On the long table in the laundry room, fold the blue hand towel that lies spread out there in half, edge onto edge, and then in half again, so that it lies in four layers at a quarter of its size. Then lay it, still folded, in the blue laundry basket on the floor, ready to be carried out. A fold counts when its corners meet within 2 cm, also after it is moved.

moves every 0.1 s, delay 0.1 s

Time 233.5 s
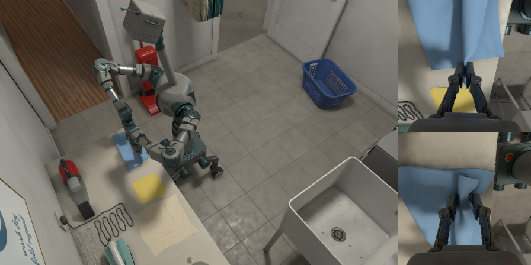C552 R384878535500600500587500549039e348783593 L405867491500600499587500549004e463796439

R514500508
R512498508
R508490505
R503479503 L499496501
R498470502e503485514 L494484497
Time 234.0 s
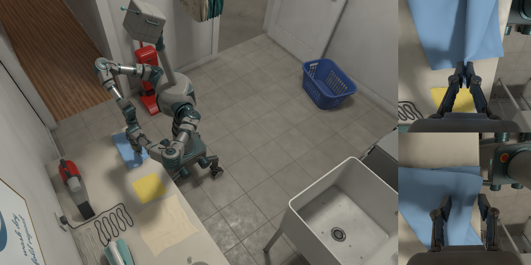C552 R389875538500600501587500549050e348781593 L405867491500600500587500549004e463796439

R495464503 L488472493
R493460503 L482465489
R492459504 L477465486
R490464504 L471471483
R490471504 L467478480e484495507
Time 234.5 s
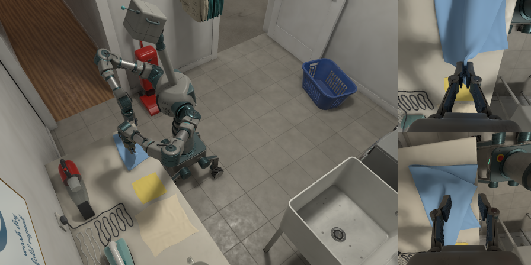C552 R386856539500600500587500549050e350773603 L395852485500600500587500549004e462792441

R489479503 L463488478e480497508
R489485502 L462497477e477502508
R490489502 L462507478e474508508
R491492502 L463513479e475510508
R491494502 L465519481
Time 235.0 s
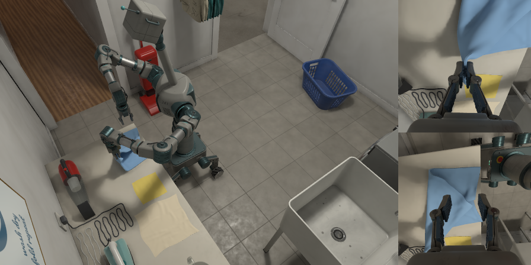C552 R380847540500600501587500549050e351771610 L376850473501600500587499549004e452791445

R492496501 L467523482
R494497501 L471524484
R495497501 L476520486
L486511493
R500498501 L496503499
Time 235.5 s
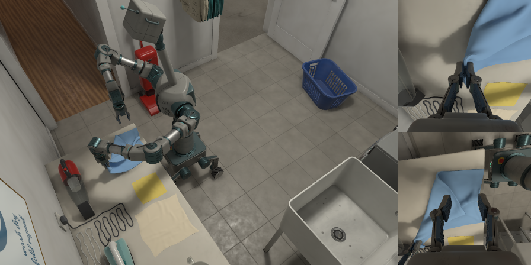C552 R376846540500600501587499549050e350772613 L360861464501600500587499549004e439799449

hold
hold
hold
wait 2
R502499500
hold
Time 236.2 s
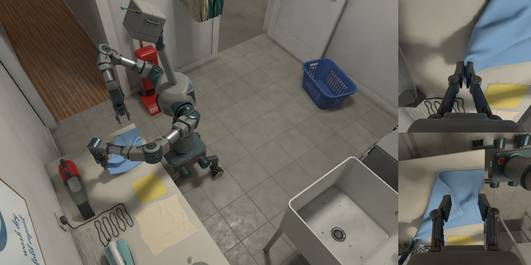C552 R376845540500600501587500549050e350772613 L359862464500600500587500549004e438800449

hold
hold
R501501503499494500460 L498509498
R502503504499488500500 L495520495
R502505505500484500500e497506501 L493525494e490514505
